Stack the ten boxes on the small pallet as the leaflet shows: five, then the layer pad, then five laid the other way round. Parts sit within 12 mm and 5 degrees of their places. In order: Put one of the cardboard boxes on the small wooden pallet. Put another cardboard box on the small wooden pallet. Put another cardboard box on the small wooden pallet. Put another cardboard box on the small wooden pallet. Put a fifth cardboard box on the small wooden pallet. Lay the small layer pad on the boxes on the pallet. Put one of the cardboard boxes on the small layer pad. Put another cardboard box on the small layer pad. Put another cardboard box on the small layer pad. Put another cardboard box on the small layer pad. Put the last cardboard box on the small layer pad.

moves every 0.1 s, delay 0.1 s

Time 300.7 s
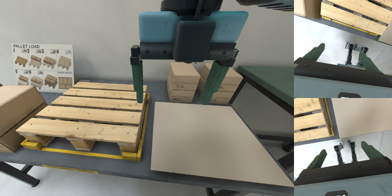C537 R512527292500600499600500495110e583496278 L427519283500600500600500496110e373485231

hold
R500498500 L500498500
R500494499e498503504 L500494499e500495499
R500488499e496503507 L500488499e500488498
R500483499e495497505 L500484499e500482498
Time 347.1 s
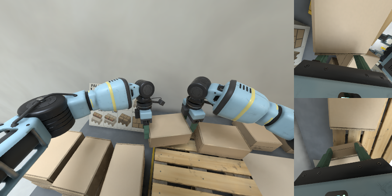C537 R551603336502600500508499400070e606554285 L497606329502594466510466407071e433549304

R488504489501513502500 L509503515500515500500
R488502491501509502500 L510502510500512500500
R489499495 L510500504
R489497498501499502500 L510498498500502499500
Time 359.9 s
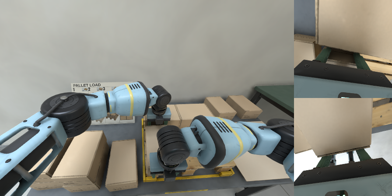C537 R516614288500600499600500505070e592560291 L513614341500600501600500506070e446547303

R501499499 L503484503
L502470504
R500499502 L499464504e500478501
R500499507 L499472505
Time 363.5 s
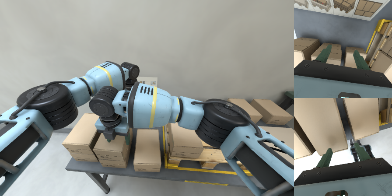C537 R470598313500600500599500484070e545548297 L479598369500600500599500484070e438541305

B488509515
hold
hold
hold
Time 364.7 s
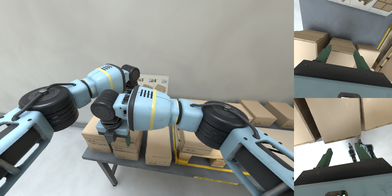C537 R470602313500600500599500484070e545551297 L479602369500600500599500484070e437543304

R501529500 L501529499500501500500
R500526501 L500526499
R501517504 L499518495
R502507508 L499508492
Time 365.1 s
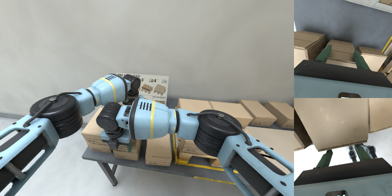C537 R470616313500600500599500484070e545558295 L479616368500600500599500483070e438551304

R502502510 L498503491
R503500511 L498503490
L500503490
R503500510
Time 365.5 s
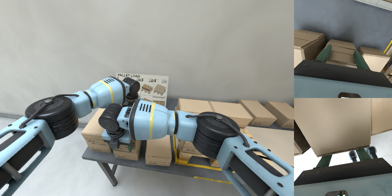C537 R470617314500600499599500484071e544558295 L479616367500600502599501485070e434551304

hold
hold
R505493509e504492502 L502495490e493493500
R509485507501499500500 L505486489499500500500
R520477505501497500500 L513478487499498500500
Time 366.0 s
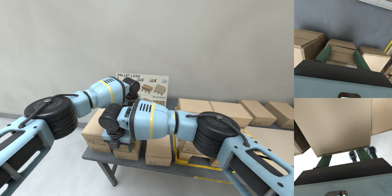C537 R471616314500600499599500484071e545558295 L479616366500600501599500485070e434550304

R532474499501495500500 L522476482499496500500
R541474497502494500500 L528477479499495500500
R544476495501493500500 L531479477499494499500
R544478494501493500500e546487501 L532481476498494499500
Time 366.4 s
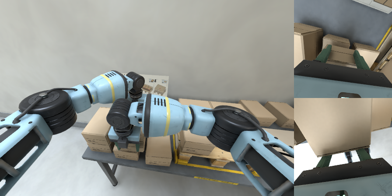C537 R482608310500600500600500491071e557554298 L486606362499600502600501492070e435545304

R544477494501493500500 L533480476498495499500
R544477494501493500500 L534479475499494499500e513486500
R544477494501493501500 L534479475499494499500
R543477494501494501500 L534480474499495499500
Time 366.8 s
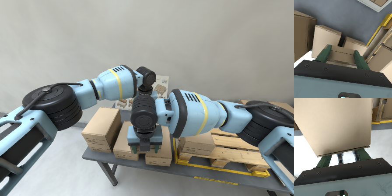C537 R500599303501600500600499502071e576550297 L499598356500600501600500503070e441540304

R542477494501494501500 L535480474499495499500
R543478494501493501500 L536481473499495499500
R542481494500493500500e540489483 L535484473499495499500
R536487496501495500500e535491483 L532489475499496499500
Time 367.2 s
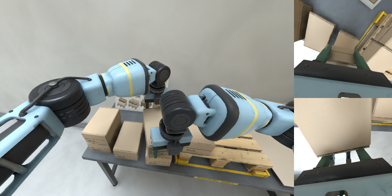C537 R519591296500600500599500514071e595546291 L511590349499600501599501515070e449536303

R527492498501496501500 L526494478498497499500
R514494502 L517497483
hold
R499496508
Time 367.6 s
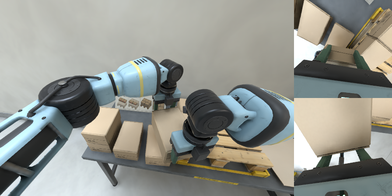C537 R531589292500600499598500521071e606545285 L519588344499600501598501521070e455535301

hold
R499496508
B501499499
B504496491
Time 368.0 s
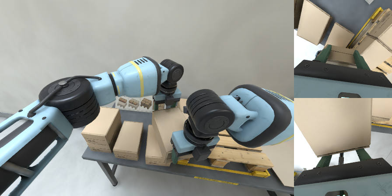C537 R531589292501600499598500521071e607545285 L520588344499600501598501521070e456535302

B510491477
B518485461
B524479448
B527474438
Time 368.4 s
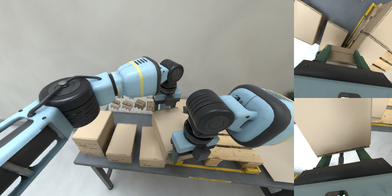C537 R531588292501600499598499521071e607545286 L520587344499600501598501521070e456535302

B529472433
B530472432
L506498489500502499500 B528473436
B524477444
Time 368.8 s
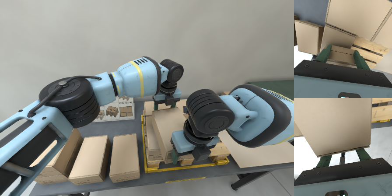C537 R531589292501600499598500521071e607545285 L520588344499600500598501522070e456535301

B519482455
B513488470
B506495486
hold
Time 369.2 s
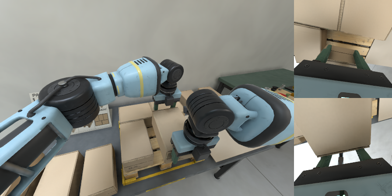C537 R531589292500600499598500521071e606545285 L519588344499600501598501522070e455535301

hold
hold
hold
hold
